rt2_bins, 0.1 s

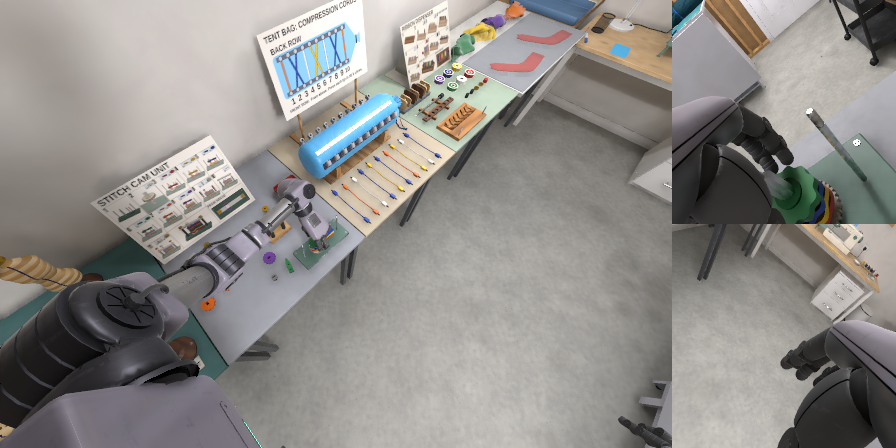R 455 -425 329, 0 0 -100, 100 0 0, 96, tips 15 -12 123, 26 105 124, 5 106 125, -16 106 122, -40 102 103. L 417 367 70, 0 -1 -100, 2 100 -1, 54, tips 15 -12 124, 24 -81 125, 5 -81 125, -11 -40 64, -27 -37 58. Base. Head 45 62. Camera 205 45 916, 33 33 -88, 71 -71 0

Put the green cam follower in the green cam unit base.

0 128 128 128 128 128 128 0 128 128 128 128 128 128 128 128 128 128 128 128 128 128 128 128 128 129 128 128 128 111 128 128 128 128 128 128 128 128 128 128 128 128 128 128 128 128 128 128 128 128
